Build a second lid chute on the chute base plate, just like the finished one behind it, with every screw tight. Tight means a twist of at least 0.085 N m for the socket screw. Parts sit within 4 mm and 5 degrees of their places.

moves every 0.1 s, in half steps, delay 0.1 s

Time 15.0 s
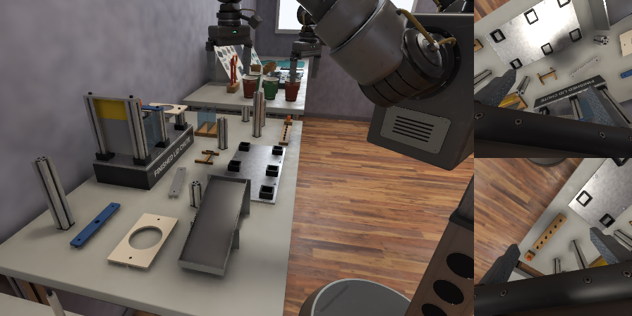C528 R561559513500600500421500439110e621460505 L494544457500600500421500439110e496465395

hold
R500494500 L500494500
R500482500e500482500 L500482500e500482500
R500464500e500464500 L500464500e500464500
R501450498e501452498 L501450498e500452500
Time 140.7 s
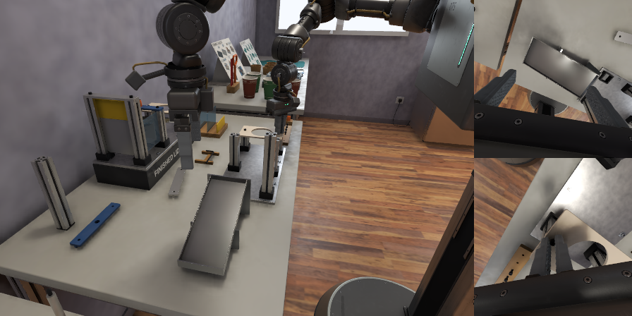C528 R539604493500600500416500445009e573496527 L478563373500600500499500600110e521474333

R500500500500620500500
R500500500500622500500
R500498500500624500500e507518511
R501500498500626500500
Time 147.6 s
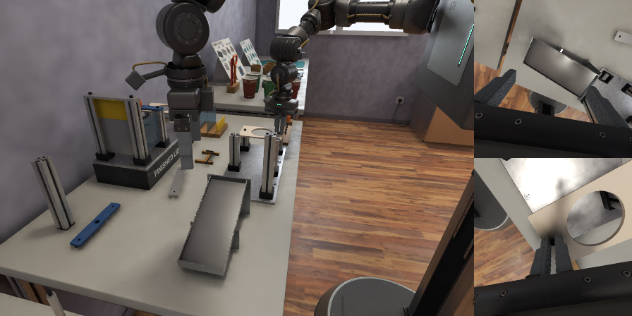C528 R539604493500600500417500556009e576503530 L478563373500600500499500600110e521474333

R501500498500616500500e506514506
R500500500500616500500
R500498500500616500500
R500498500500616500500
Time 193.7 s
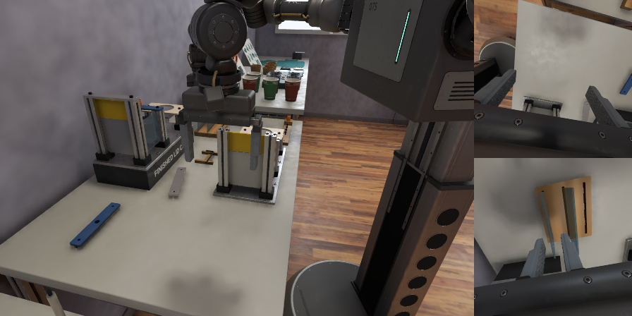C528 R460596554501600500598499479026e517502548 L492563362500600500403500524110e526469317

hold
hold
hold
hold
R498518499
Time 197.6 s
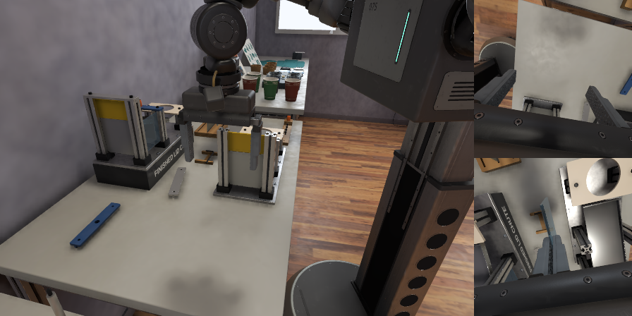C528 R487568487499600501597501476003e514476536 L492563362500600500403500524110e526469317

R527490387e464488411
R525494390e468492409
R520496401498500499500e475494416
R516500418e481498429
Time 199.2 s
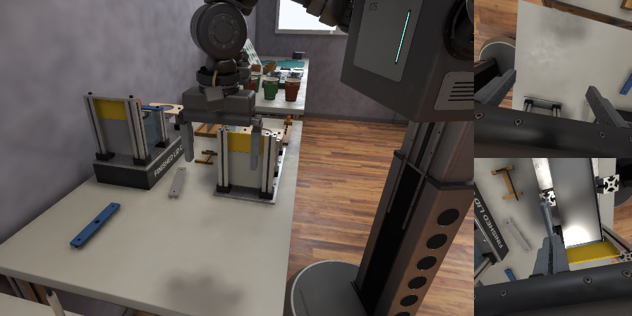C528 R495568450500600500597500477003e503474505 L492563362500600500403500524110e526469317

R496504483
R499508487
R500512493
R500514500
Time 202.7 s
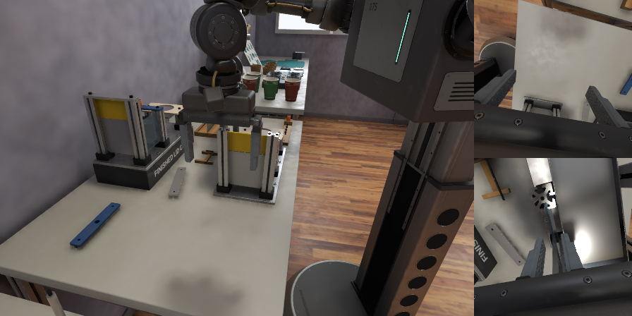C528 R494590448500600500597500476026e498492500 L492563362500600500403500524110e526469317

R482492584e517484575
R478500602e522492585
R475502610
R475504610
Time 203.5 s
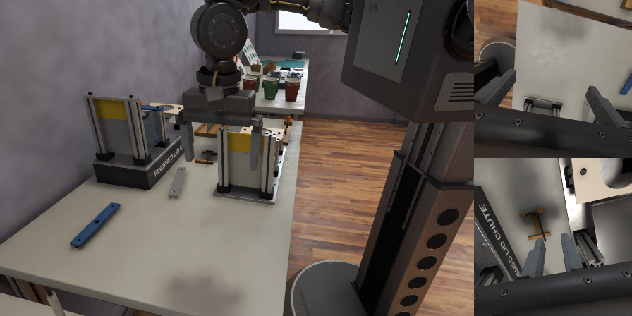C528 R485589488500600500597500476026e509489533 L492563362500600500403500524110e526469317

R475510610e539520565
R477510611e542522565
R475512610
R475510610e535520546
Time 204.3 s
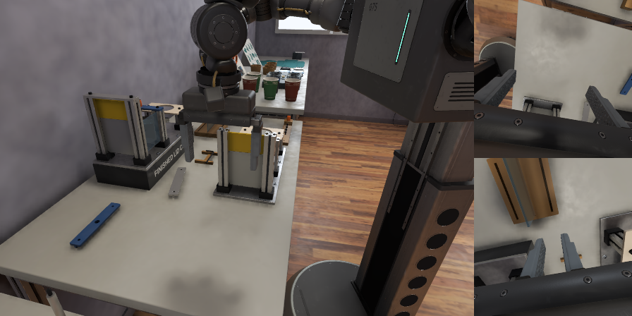C528 R475594534500600499597499476026e524496555 L492563362500600500403500524110e526469317

R478508595e508518510
R483506572e504522505
R489504547e500512500
R497502524
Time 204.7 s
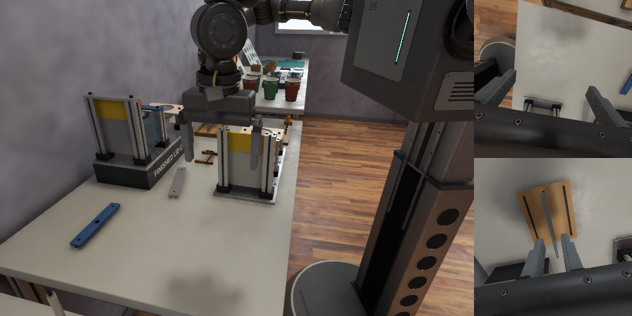C528 R471596551500600499597500476026e526500558 L492563362500600500403500524110e526469317

hold
hold
hold
R497518498
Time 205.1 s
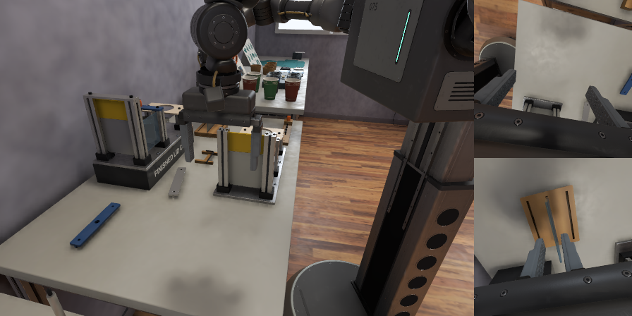C528 R471596553500600500597500476026e526500558 L492563362500600500403500524110e526469317

R498536496
R498544496
R499538497
R499522497
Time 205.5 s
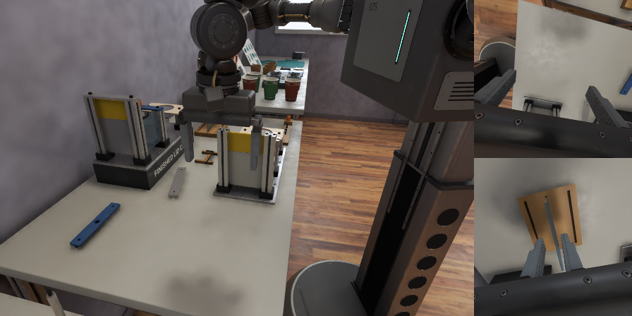C528 R470603553500600500597500476026e524503557 L492563362500600500403500524110e526469317

hold
R500500500
R502500501502502501474
hold
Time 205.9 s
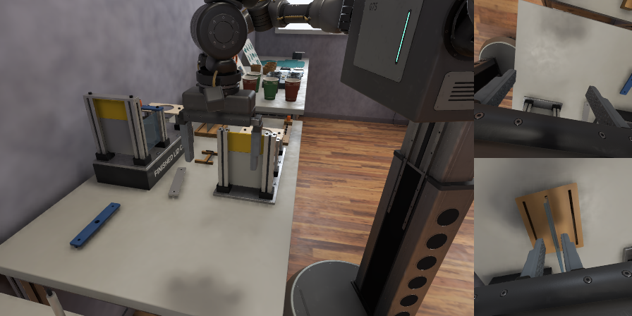C528 R470604553500600500597500476026e524505556 L492563362500600500403500524110e526469317

R500498500500500500500
hold
hold
hold
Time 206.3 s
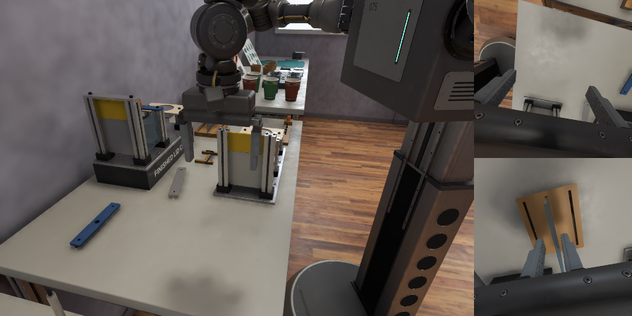C528 R470604553500600500597500476026e524505556 L492563362500600500403500524110e526469317

hold
hold
hold
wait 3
R500480500
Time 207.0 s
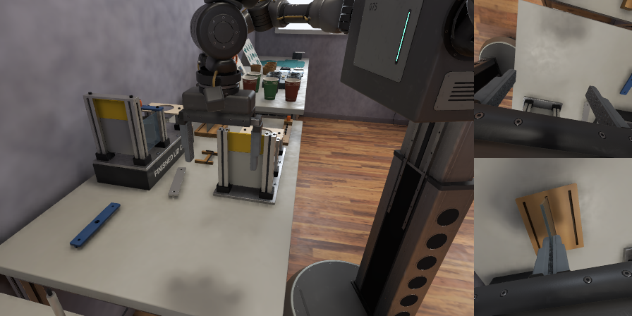C528 R470604553500600500597500476003e524505556 L492563362500600500403500524110e526469317

R499456497
R498434485
R495420466
R495418445
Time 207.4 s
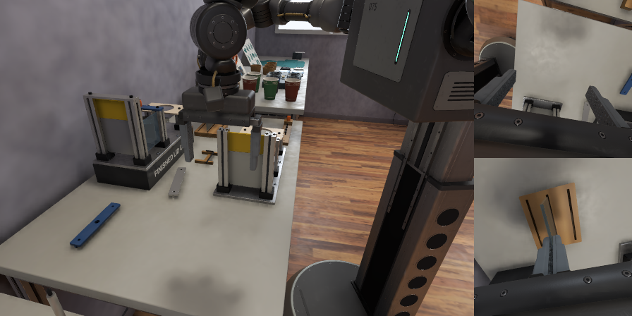C528 R470597552500600500597500476003e525501557 L492563362500600500403500524110e526469317

R495418426
R502420418e490452482
R508420420e495442482
R522418424e502434485
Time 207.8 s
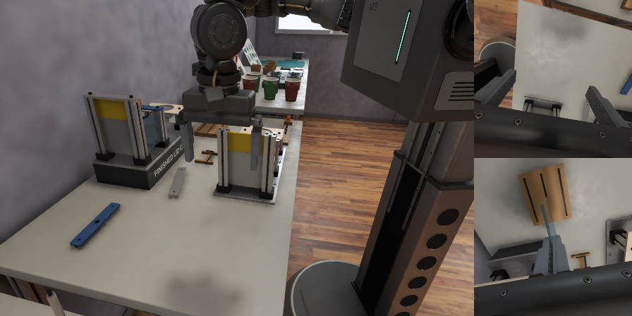C528 R469580538499600501597501476003e524492555 L492563362500600500403500524110e526469317

R535416430e510428488
R550416437e519434496
R557418444e527432498
R562424454e532438502
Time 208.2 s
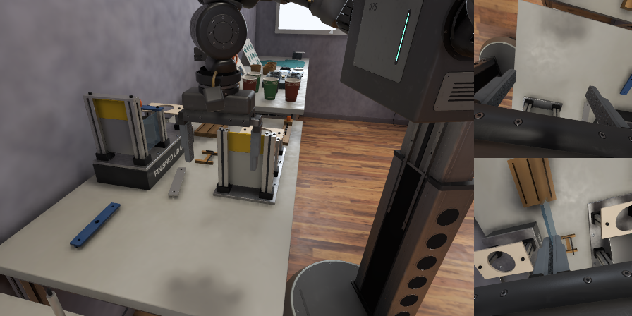C528 R476563523499600501597501476003e526478553 L492563362500600500403500524110e526469317

R562432461e535436501
R552450471e529452502
R535466482
R517484492
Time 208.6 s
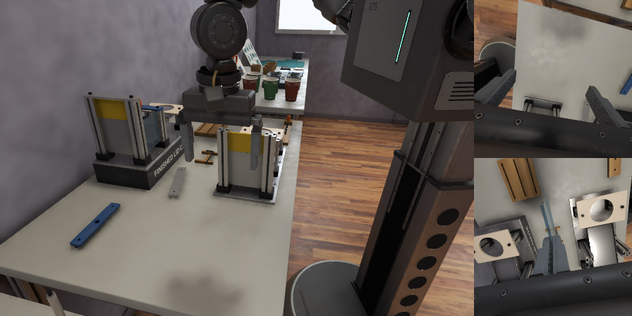C528 R487549515499600501597501476003e533466554 L492563362500600500403500524110e526469317

hold
hold
R500500500
hold
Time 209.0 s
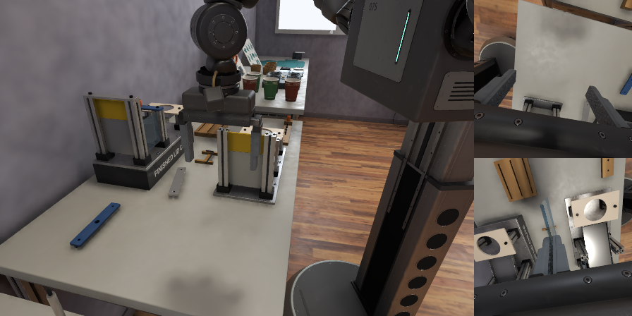C528 R489547514500600500597500476003e534465554 L492563362500600500403500524110e526469317

hold
R503498499
hold
hold
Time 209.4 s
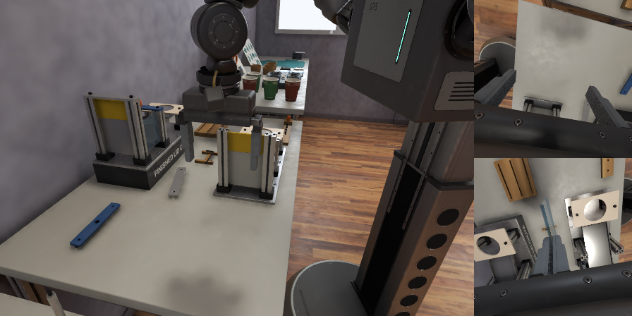C528 R490547514500600501597500476003e534465554 L492563362500600500403500524110e526469317

hold
B498500503
B493500514
B486500529
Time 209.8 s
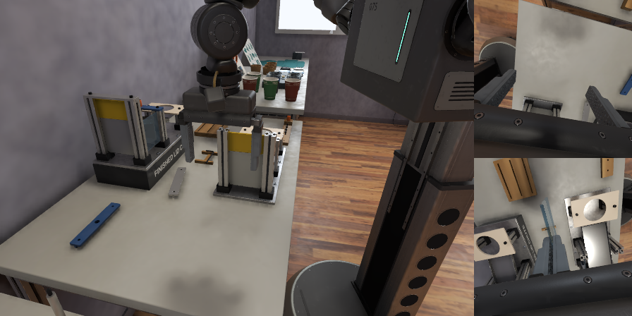C528 R490547514500600500597500476003e534465554 L493563362500600500403500524110e527469317

R503496495 L505498496 B478499545
L507498493 B472499558
R507494493 B468498566
B464498572
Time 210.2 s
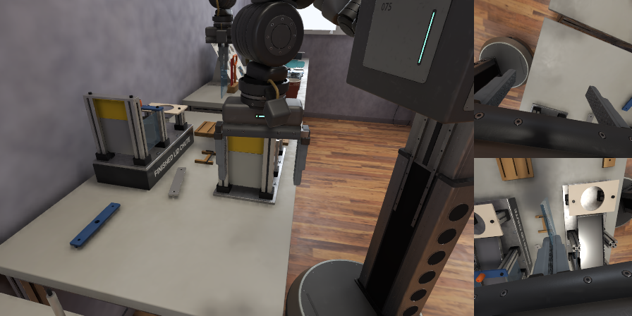C528 R488547497500600500599500490003e528464544 L512563347500600500401500510110e548469308

R500500500 L502498501 B463497575
B464497573
B466498569
B470498558
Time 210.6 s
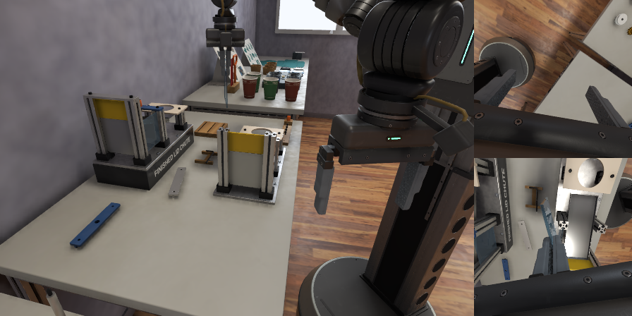C528 R491547470500600501599500512003e519464525 L548563329500600500401500488110e590469299

B475499549
R498502503 B481499536
L495502504 B489500520
R495502504 B499500508
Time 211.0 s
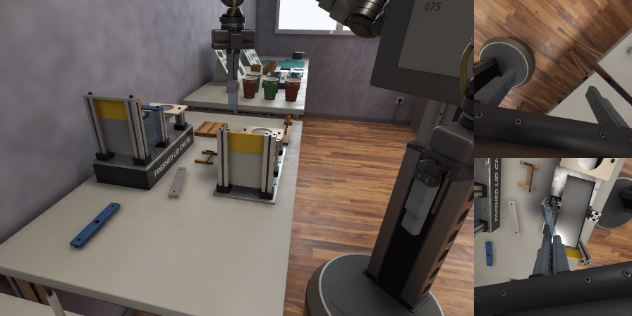C528 R497546456499600501597500524003e516464512 L570563323500600500403500476110e620469299

R495502504 L492502502 B510500504
B522500506
B534500511
L497504493 B545500515
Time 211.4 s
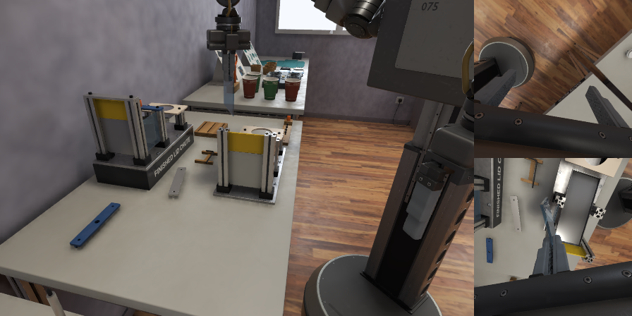C528 R492546452499600500597501526003e512465509 L567563320500600500403500474110e619469297

R495502492 B554501518
B561501521
R496502495 L498502496 B565501521
B568501521
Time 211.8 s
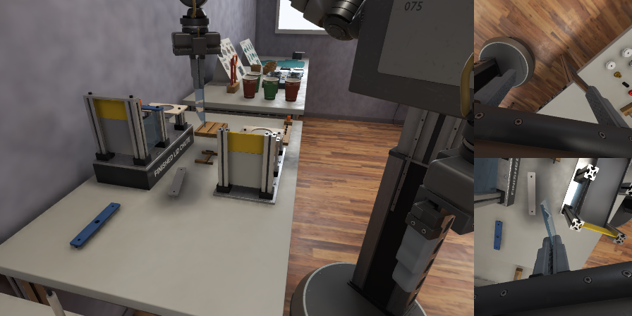C528 R472547430500600500595500531003e492465490 L554563302500600500405500469110e609469284

B568501521
B564501520
B559501519
B551501516
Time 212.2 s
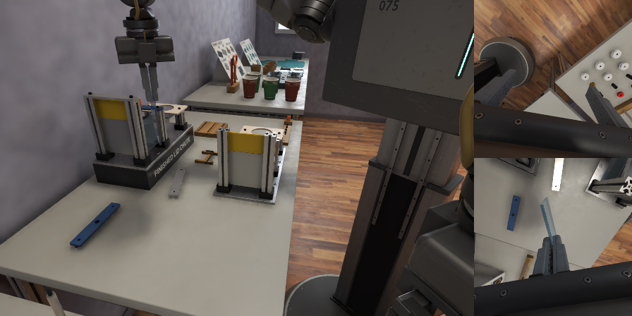C528 R449547403500600501593500536003e466465464 L539564280500600500407500464110e595469265

R506496506 B543501513
B530500509
B519500505
hold
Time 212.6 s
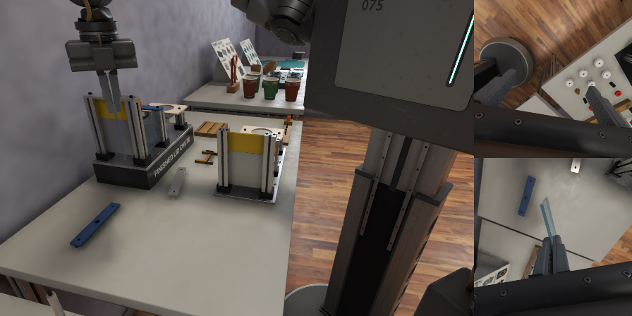C528 R437547387500600501592500540003e450465447 L531564267500600501408501460110e587469253

B501500495
B499500487
B500500477
R497502501 L494500501 B500500469
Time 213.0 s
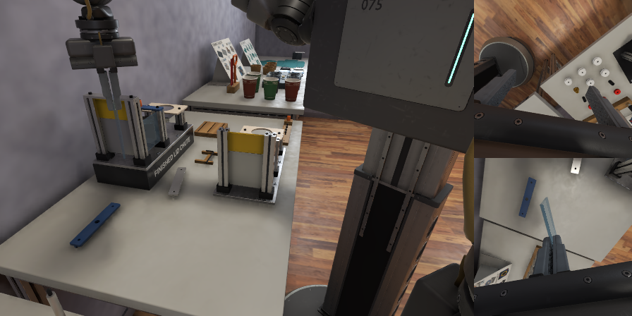C528 R437546390499600500593500538003e449465447 L529563268500600500407500462110e584469252

B500500462
R498500503 B500500455
B500500447
B499500441
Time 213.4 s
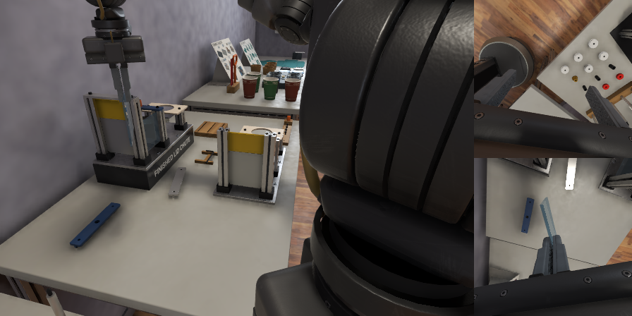C528 R437547407500600501596500527003e455465461 L514563276500600500404500473110e569469253

L499500502 B499500436
R501500503 B500500430
B500500425
B500500422
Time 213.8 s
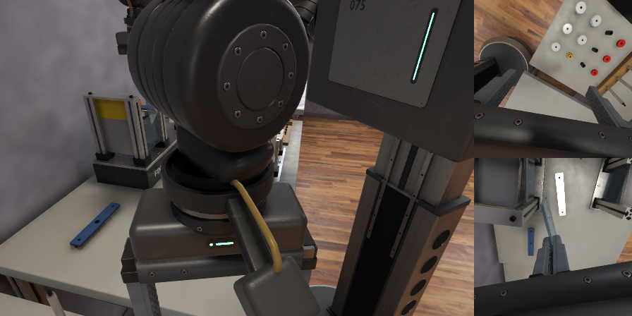C528 R444547437500600500600500508003e471465485 L493563293500600500400500492110e544469260

L502498501 B500500418
B500500416
L502498501 B500500414
L502500501500502500500 B500500413
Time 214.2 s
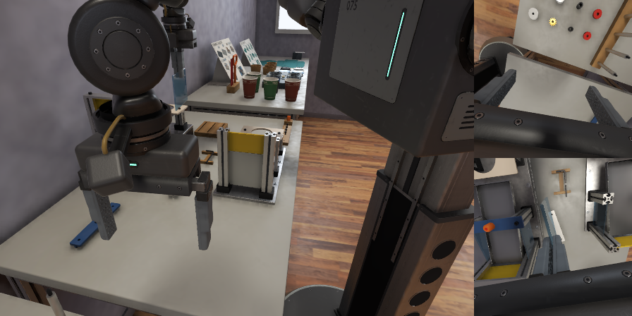C528 R458547470500600500599500484003e495465511 L473563319500600500401500516110e514469274

L500500500 B500500413
B500500415
B500500416
B500500418
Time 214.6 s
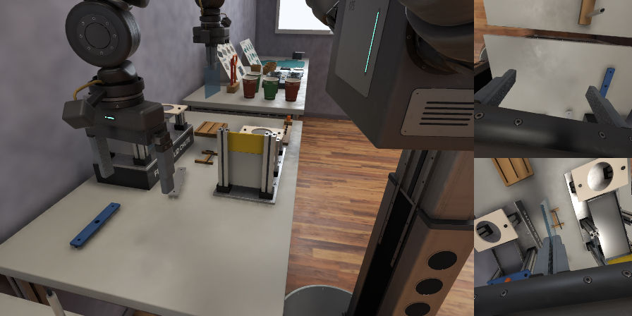C528 R482547501500600500592500460003e528465530 L458563351500600500409500541110e487469297

B500500422
B500500426
B500500430
B500500436
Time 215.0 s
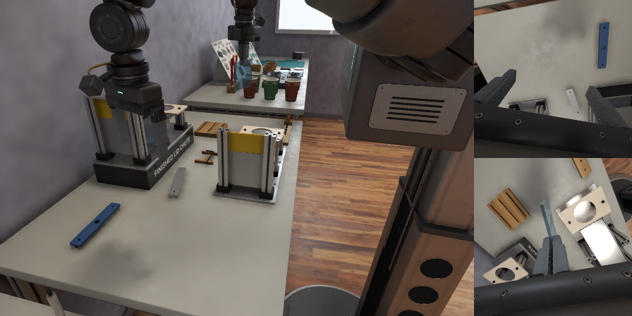C528 R509547522500600500580500440003e561465541 L452563381500600500420500560110e467469323

B500500442
R499498497 L500500496 B500500448
B500500456
B500500464
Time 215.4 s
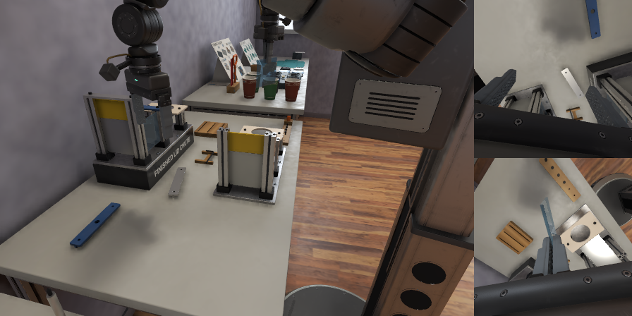C528 R531547534500600500569500428003e587465544 L452563404500600500431500573110e457469345

L499500497500498500500 B500500472
R497500498 B500500479
B500500488
R497498498 L499500497
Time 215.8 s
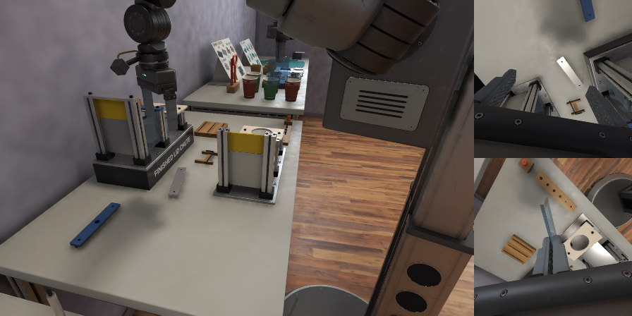C528 R542547538500600500564500423003e600465543 L453563414500600500436500577110e453469357

hold
hold
hold
hold
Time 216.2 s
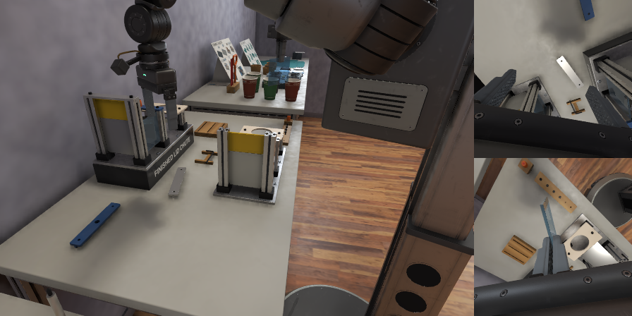C528 R542547537500600500564500423003e601465543 L453563414500600500436500577110e453469358

hold
R496500483500496500500 L510500506500492500460
R489500462500492500500 L517502513500484500460
R479500437500488500500 L529506525500474500460
